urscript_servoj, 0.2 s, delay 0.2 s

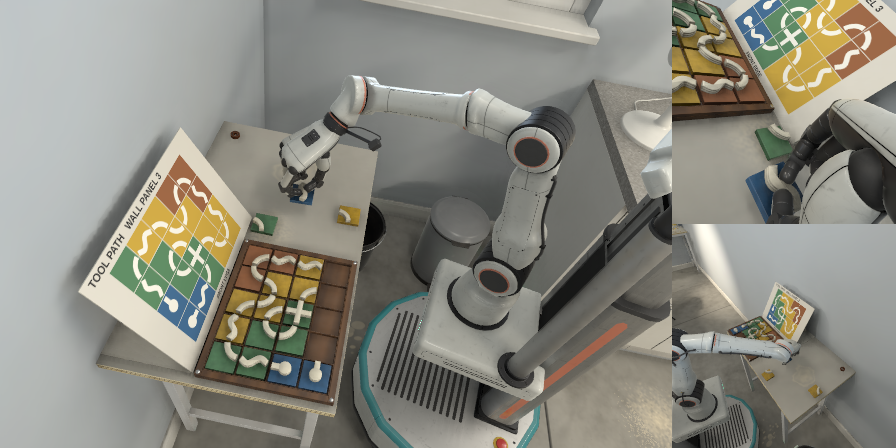R joints 16 6 105 24 70 -106, 594 -3 60, 4 4 -100, 63 77 6, 0, tips 24 51 154, 26 80 156, 9 64 90, -14 60 80, -31 59 72. Torso joints 281. Base. Camera 312 756 930, 14 -62 -77, -93 -35 11
servoj([0.2791, 0.1023, 1.8246, 0.4252, 1.2171, -1.8425])
rq_move(255)
set_thumb([0.024, 0.051, 0.154])
set_index([0.026, 0.080, 0.156])
set_middle([0.009, 0.064, 0.090])
set_ring([-0.014, 0.060, 0.080])
set_little([-0.031, 0.059, 0.072])
set_torso([0.281])
set_base([0.000, 0.000, 0.0000])

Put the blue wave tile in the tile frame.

servoj([0.0658, -0.1204, 2.0658, 0.4757, 1.0303, -1.6176])
set_thumb([0.026, 0.058, 0.152])
set_index([0.027, 0.073, 0.153])
set_middle([0.009, 0.063, 0.090])
set_little([-0.030, 0.059, 0.072])
